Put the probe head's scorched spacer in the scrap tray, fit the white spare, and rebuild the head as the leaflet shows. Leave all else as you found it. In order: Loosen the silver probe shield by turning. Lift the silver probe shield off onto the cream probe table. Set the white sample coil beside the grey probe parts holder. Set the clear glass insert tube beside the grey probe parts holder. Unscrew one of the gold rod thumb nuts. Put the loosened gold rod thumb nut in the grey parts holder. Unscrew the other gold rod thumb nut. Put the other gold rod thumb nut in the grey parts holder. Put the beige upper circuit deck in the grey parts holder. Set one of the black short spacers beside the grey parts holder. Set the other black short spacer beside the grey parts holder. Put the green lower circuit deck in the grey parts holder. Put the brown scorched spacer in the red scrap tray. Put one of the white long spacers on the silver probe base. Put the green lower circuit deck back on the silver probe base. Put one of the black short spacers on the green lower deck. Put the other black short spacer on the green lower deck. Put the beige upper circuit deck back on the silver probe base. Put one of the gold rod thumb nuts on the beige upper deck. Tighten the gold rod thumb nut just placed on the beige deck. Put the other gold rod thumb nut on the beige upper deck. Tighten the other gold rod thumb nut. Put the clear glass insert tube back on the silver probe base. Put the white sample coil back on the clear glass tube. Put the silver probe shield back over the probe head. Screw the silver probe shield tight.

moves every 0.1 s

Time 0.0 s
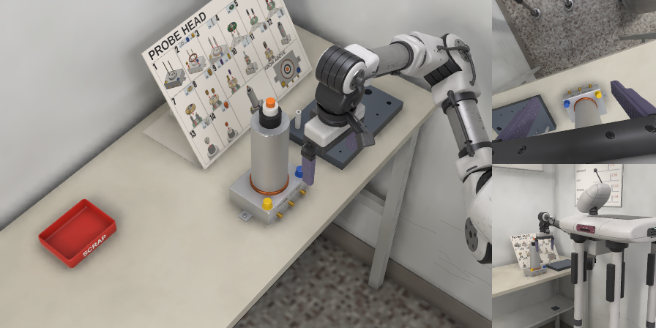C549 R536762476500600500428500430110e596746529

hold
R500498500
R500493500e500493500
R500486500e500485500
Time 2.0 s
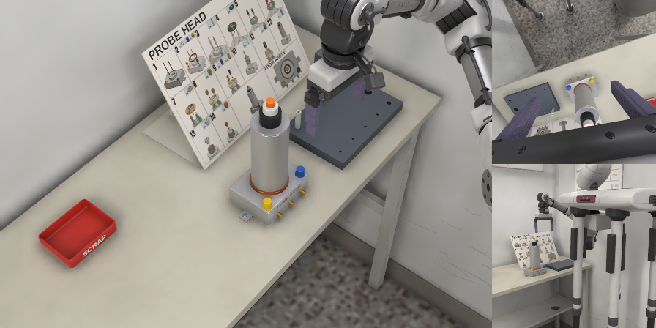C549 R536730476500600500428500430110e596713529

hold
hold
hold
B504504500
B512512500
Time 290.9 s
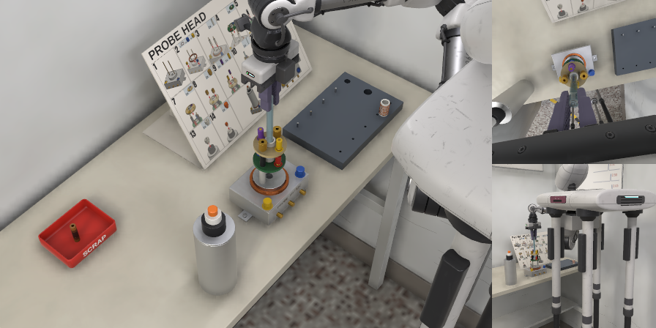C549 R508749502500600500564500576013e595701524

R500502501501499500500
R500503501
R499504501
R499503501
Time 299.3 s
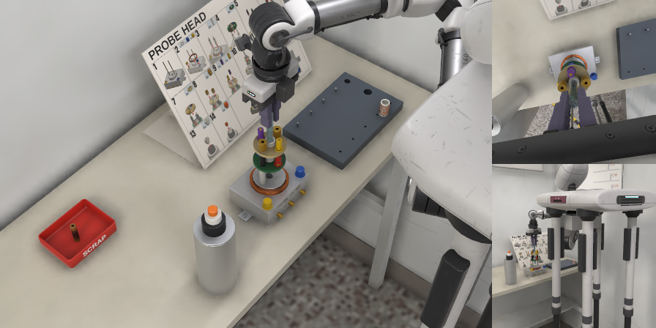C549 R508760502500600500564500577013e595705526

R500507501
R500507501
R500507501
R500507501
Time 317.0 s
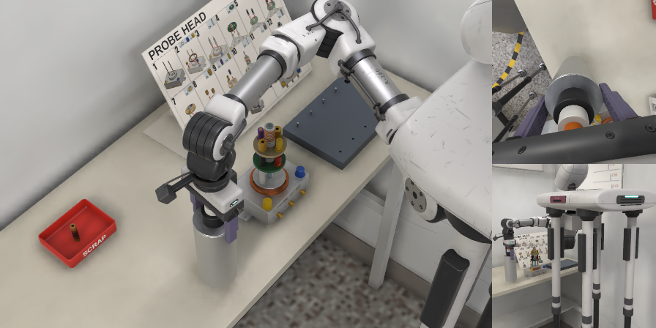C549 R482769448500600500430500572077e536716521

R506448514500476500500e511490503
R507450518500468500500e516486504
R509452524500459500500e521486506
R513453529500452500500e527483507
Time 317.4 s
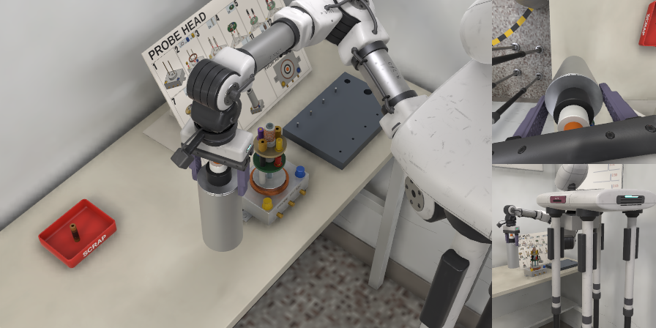C549 R485750455500600500409500541077e543711522

R515458531500449500500e526491508
R516463532500448500500e526494508
R516467535500447500500e521504509
R516468538500447500500e523501508
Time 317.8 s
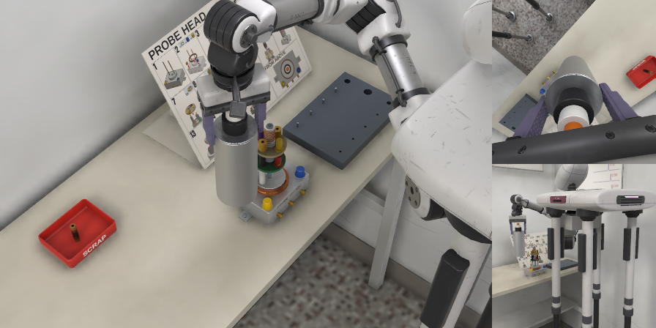C549 R493731470500600500409500458077e554709526

R515473536500447499500e531490505
R515478533501448500500e539479501
R515486530501453500500e540480500
R514493530500459500500e537487500
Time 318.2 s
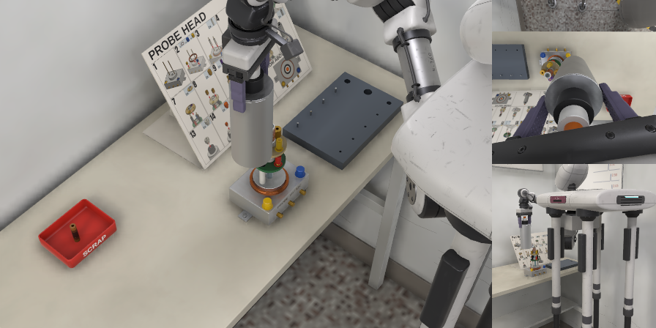C549 R500722484500600500462500407077e569703527

R515497535500467499500e534497502
R518497541500475500500e534503503
R515501535500484500500e526508504
R509509522500492500500e515512505
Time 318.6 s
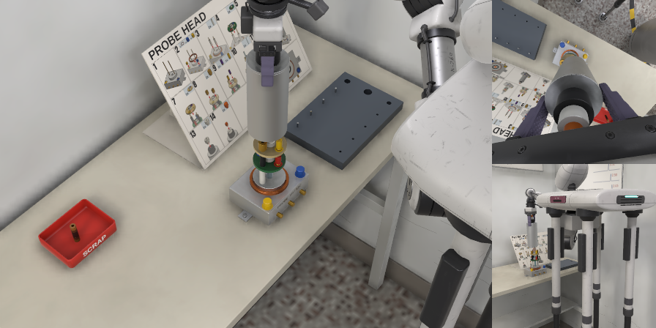C549 R507722499500600500500500400077e582704527

R503517510501497500500e511508503
R500520502e513498499
R501513499e510494497
R501504499e504496498
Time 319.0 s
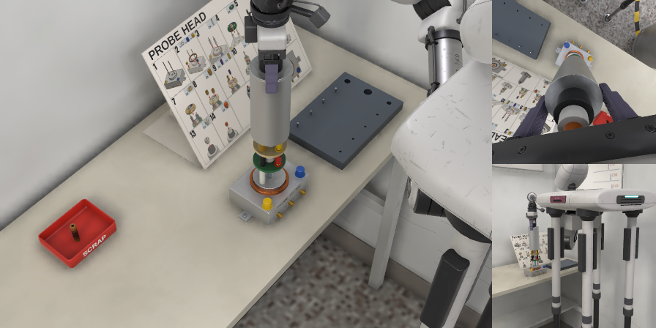C549 R508729501500600501502501400077e587705527

Re501500500
hold
hold
hold
R500499500
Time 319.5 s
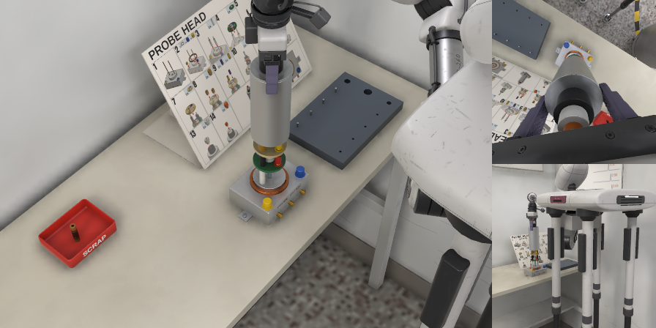C549 R508729501500600501502501400077e587705527

R499501500
R499503500
R500503499
R501503499
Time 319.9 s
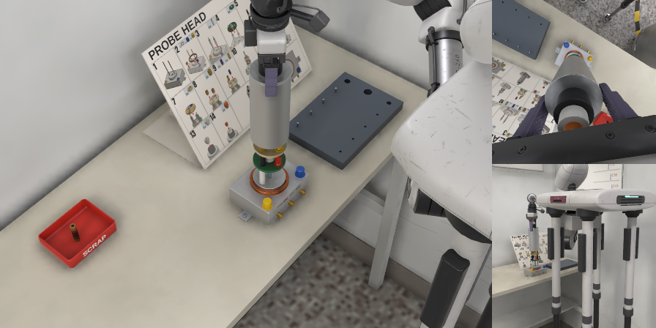C549 R508731501500600501502501400077e587706528

R501503500
R500503500
R499503500
R500503500
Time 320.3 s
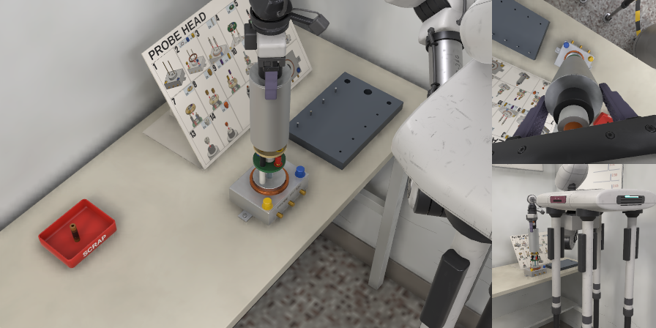C549 R508733501500600501502501400077e587707528

R500503500
R500502500
R500502499
R500503499
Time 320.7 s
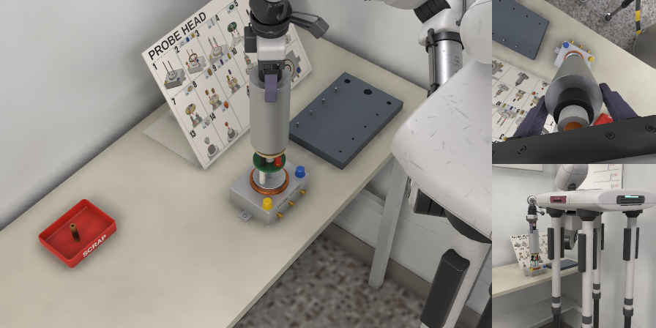C549 R508734501500600501502501400077e587708528

R500503500
R500503500
R500503500
R501503500
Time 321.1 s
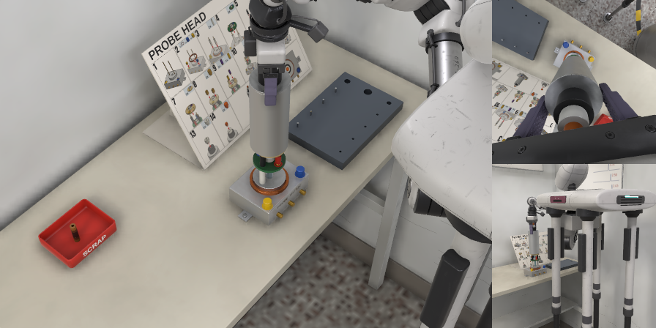C549 R507737501500600501502501400077e588709529

R501503500
R501503500
R500503500e502500500
R500503500e502500500
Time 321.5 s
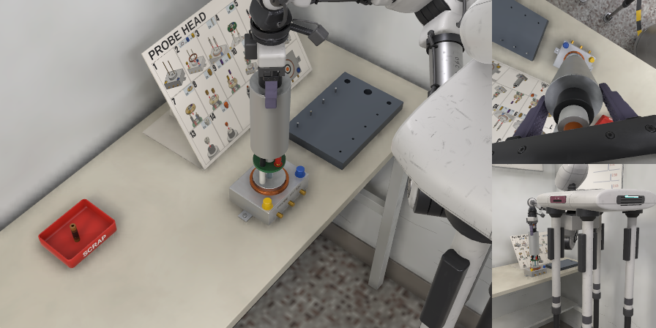C549 R508739501500600501502501400077e588710529

R501503500e502501500
R501504500e502503501
R501505500e502503501
R500505500e501502501
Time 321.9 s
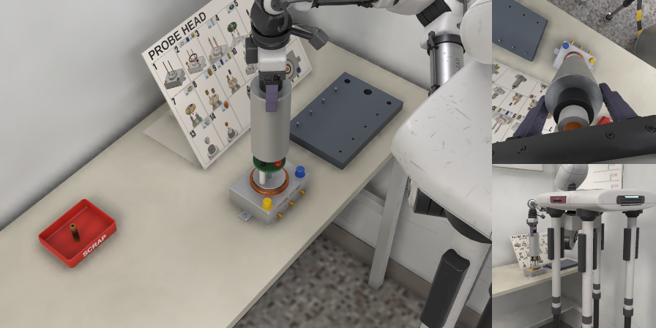C549 R508741501500600500502500400077e589711529

R500505500e501502501
R500505500e500503501
R501504500e501503501
R501503501e502503501
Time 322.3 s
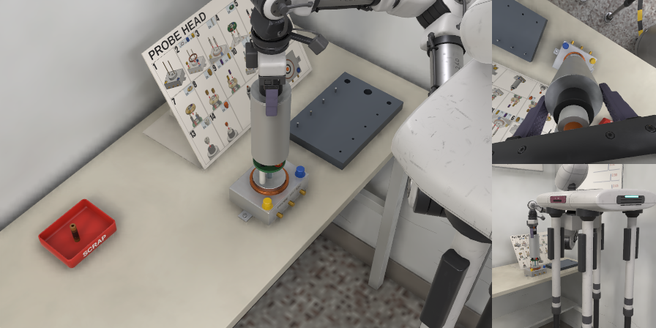C549 R508743501500600501502501400077e589712530

R500503501e501503501
R500504500e501501500
R500505499
R500504500
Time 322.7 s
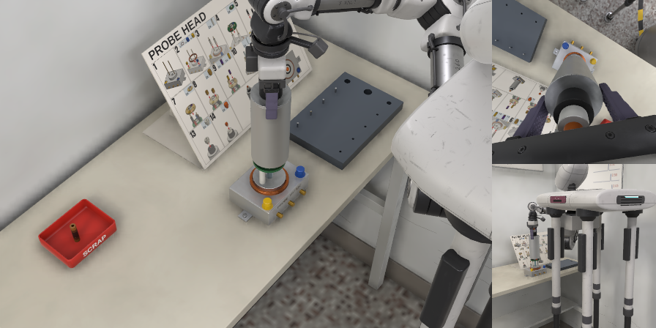C549 R508746501500600501502501400077e590713530

R501504500
R501504500
R500505500
R500504500
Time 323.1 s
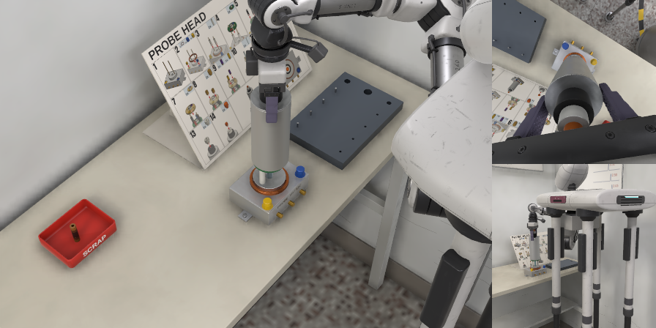C549 R508748502500600501502501400077e590714530

R500504499
R501504499
R500505500
R500505500
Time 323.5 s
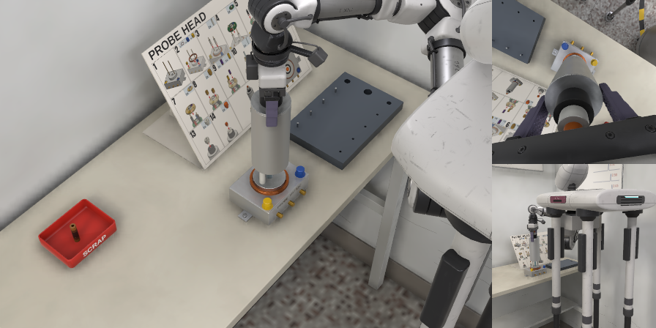C549 R508751501500600501502501400077e590716531

R500505499
R501504499
R501504499
R500504500
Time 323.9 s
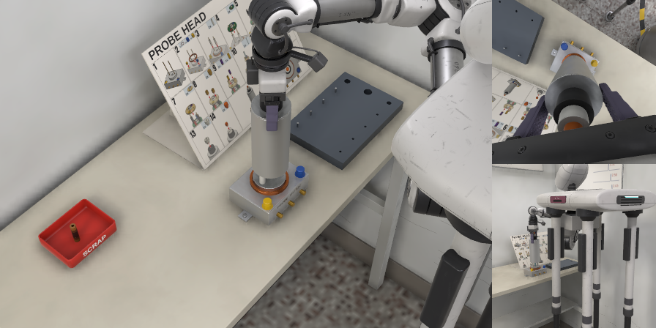C549 R508753501500600501502501400077e591717531

R500504500
R500504500
R500505500
R501505500
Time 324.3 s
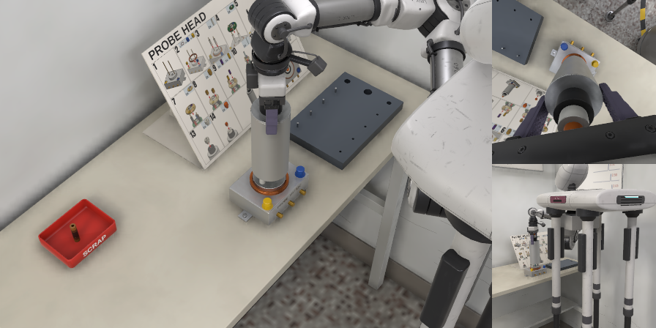C549 R508756501500600501502501400077e591718531

R501505499
R500504499
R500504500499499499500
R500504500
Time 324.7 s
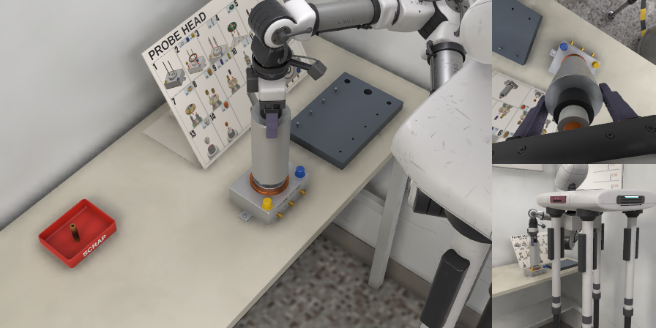C549 R508758501500600500503500400077e591720532

R500505500
R501505500
R500504500
R500504500
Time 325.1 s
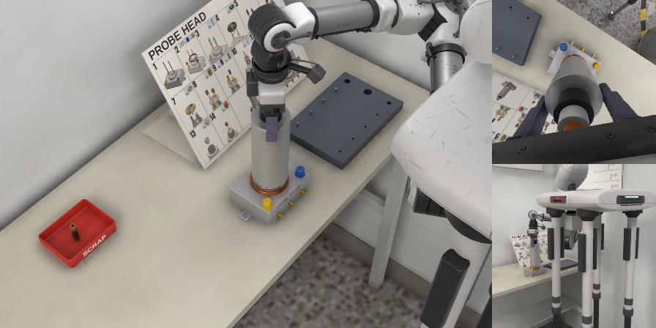C549 R508761501500600500503500400077e591721532

R500504500
R500505500
R500505500
R500504500
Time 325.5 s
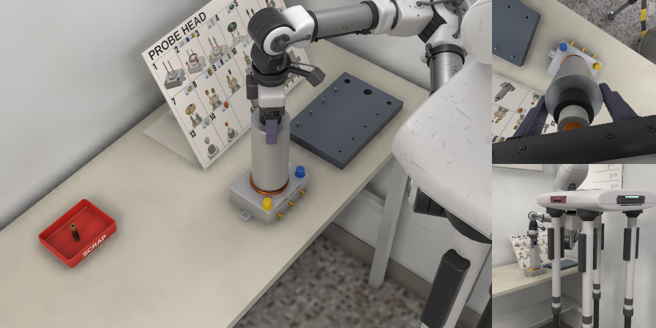C549 R508763501500600500503500400076e591722532

R500499500
R500498499500500500500
R500498499500500500490
hold
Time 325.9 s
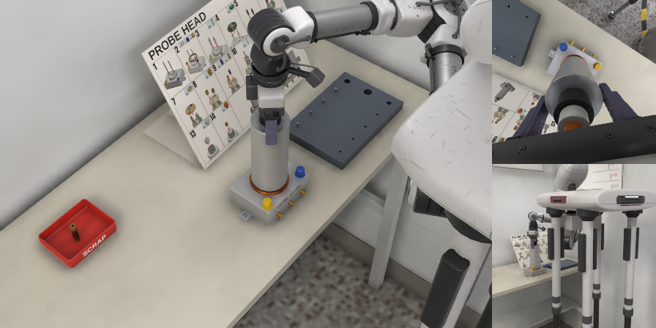C549 R508763501500600500503500400076e591723532

hold
hold
R500497499500504500504
R501497499500524500500
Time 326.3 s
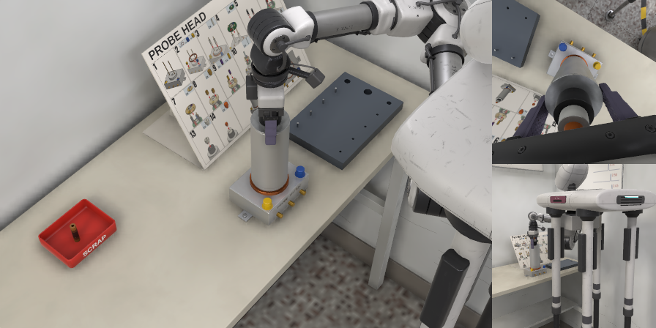C549 R508763501500600500497500400076e591722532

R500497499500546500500
R500497499500557500500
R500497499501559500500
R499497499501559500500
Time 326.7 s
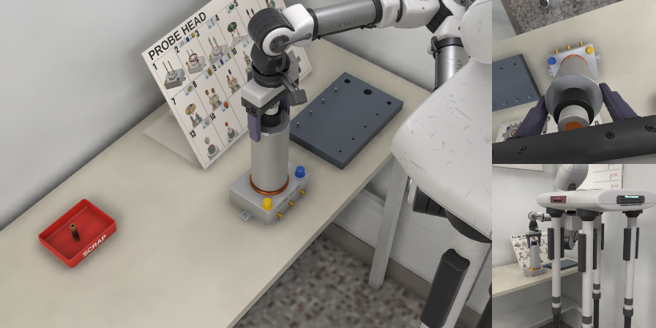C549 R508763502500600500425500434076e593715530

R499497499501558500500
R499497499501558500500e501485495
R499497499501559500500e500489496
R499497499500559500500e499497499
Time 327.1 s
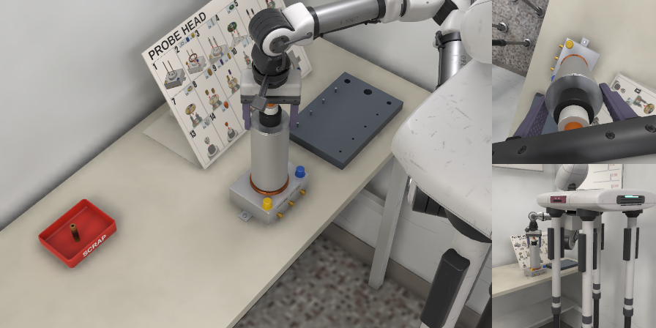C549 R508763502500600500401500514076e595708528

R499497499500559500500e497498499
R499497499500559500500e498500500
R499497499500559500500e499497499
R499497499500559500500e497498499
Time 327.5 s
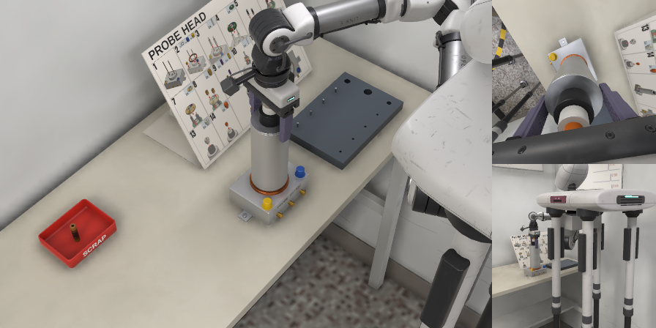C549 R508763502500600500447500585076e595708527

R499498499500559500500e498502501
R499498499500558500500e498500500
R498498499500558500500e498499500
R499498499500559500500e500497499
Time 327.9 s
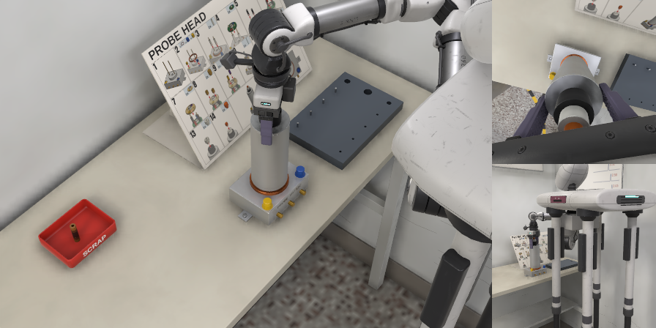C549 R508763501500600500529500596076e595708528

R499498499500559500500e497501500
R499498499501559500500e499496499
R499498499501559500500e498499500
R499498499501559500500e498497499
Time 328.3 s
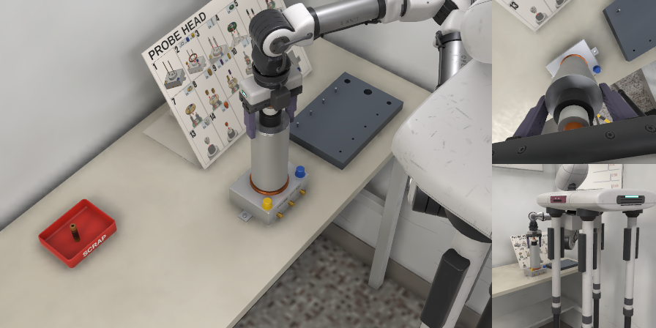C549 R508763501500600500587500549076e595708527

R498498499500558500500e497500500
R498498499500558500500e497501501
R498498499500559500500e498499500
R499498500500559500500e501490496
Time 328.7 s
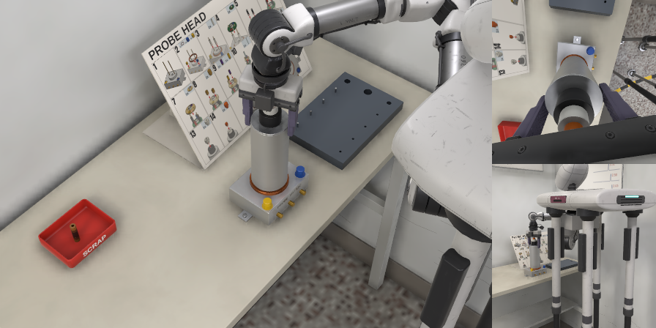C549 R508763501500600500590500456076e594708528

R499499500500555500514
R499499500500535500510
R499499500500513500500
hold
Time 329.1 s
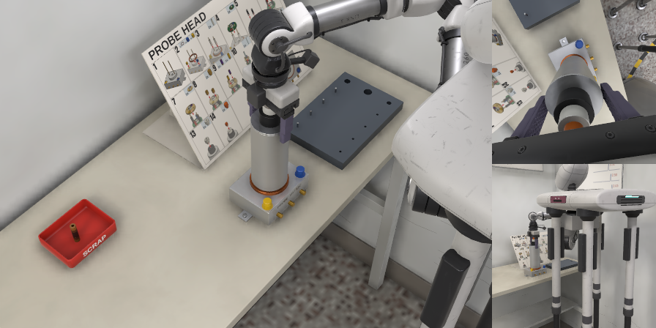C549 R508763501500600500563500423088e595703525

hold
hold
R500500500500496500500
R500500500500475500500
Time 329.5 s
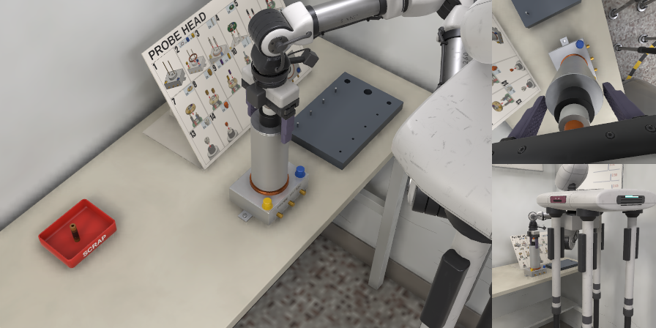C549 R508763501500600500568500427086e595703525

R500500500500453500500
R500500500500442500500e494528511
R500500500500440500500
R500500500500440500500
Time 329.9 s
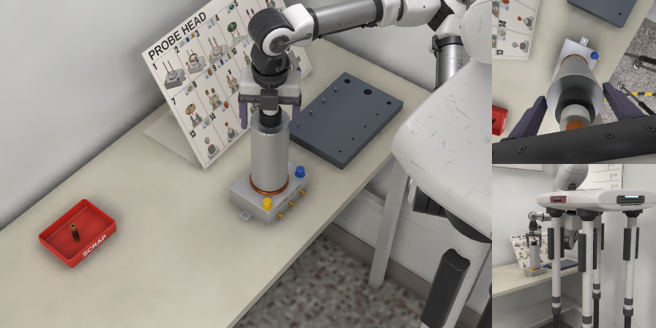C549 R508763501500600500600500503086e594713529

R500500500500440500500
R500500500501440500500e496511503
R501500500501440500500e498505501
R501500500500440499500e500499500
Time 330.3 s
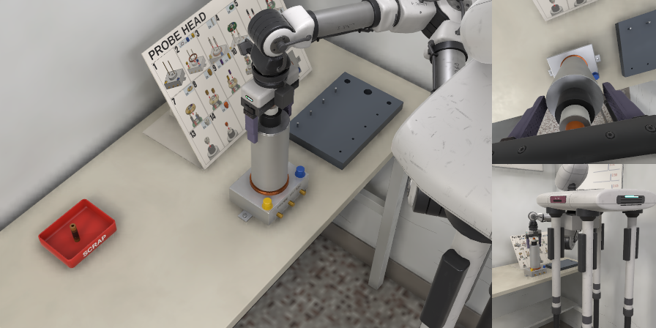C549 R508763501500600500569500572086e592719531

R500500500500440500500e499501500
R499500500500440500500e501496499
R500500500500440500500e501500500
R500500500500440500500e500501500
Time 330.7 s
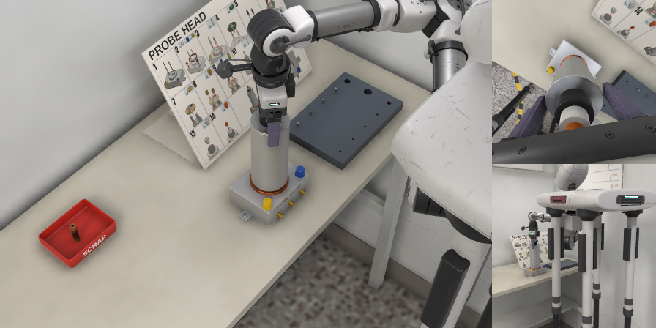C549 R508763501500600500477500597086e592718531

R500501500500440500500e498502500
R500501500500440499500e499499500
R501500500500440499500e500500500
R500500500499440500500e501500500
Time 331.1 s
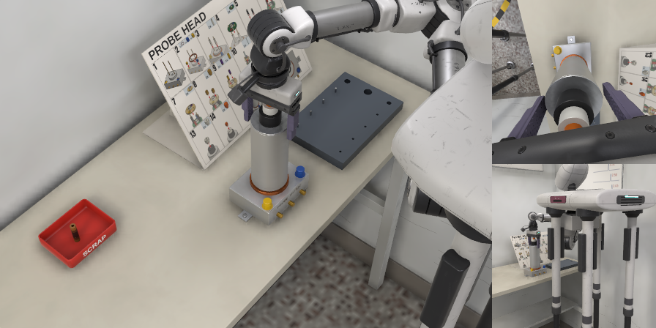C549 R508763501500600501410500544086e592719531

R500500500499440500500e501500500
R500500500500440500500e498505501
R500500500500440500500e500501500
R499500500500440500500e499501500
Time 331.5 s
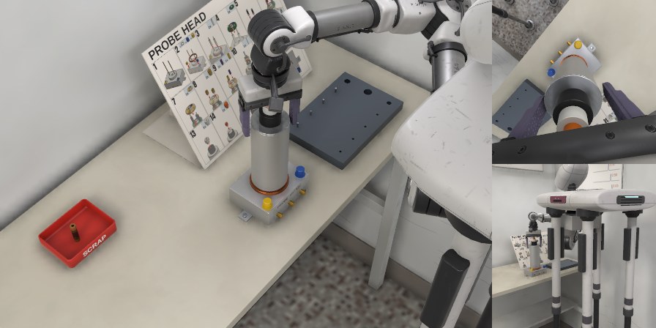C549 R508763501500600500409500458086e592720531

R500500500500440500500e500496499
R500500500500440500500e499500500
R500500500500440500500e501497499
R500500500500440500500
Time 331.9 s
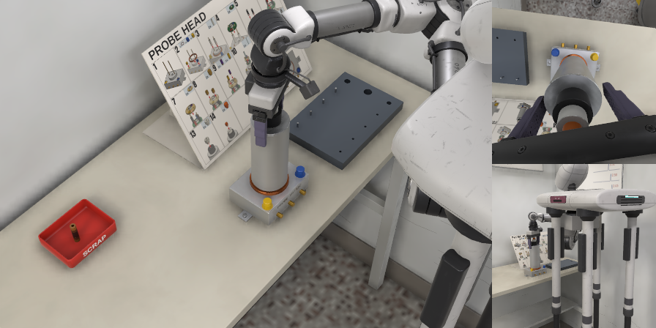C549 R508763501500600500475500403086e592719531

R500499500500444499483e495511503
R500500500500463500500
R500500500500484500500
R501500500
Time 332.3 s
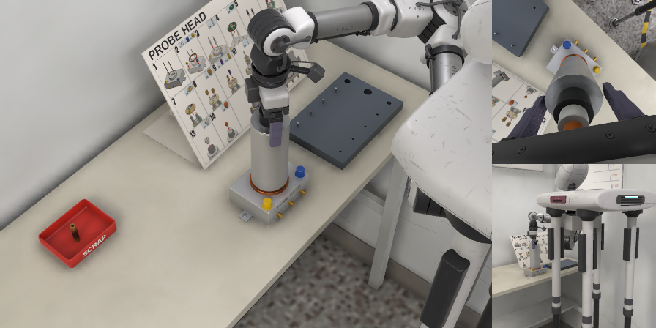C549 R508763501500600500520500402081e591723532

hold
hold
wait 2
R501500500500525500504
R501500500500549500500
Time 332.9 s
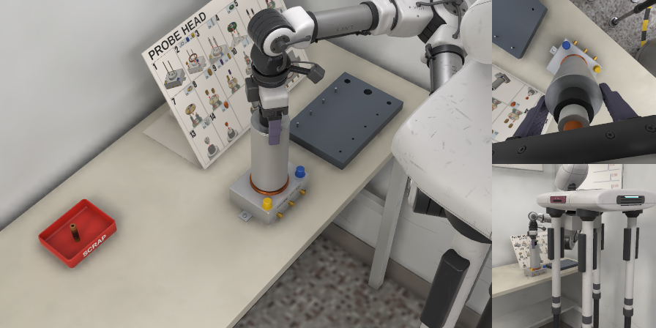C549 R508763501500600500507500400077e591722532

R500500500500559500500
R500500500500561500500
R500500499500561500500e506472491
R500500499500560500500
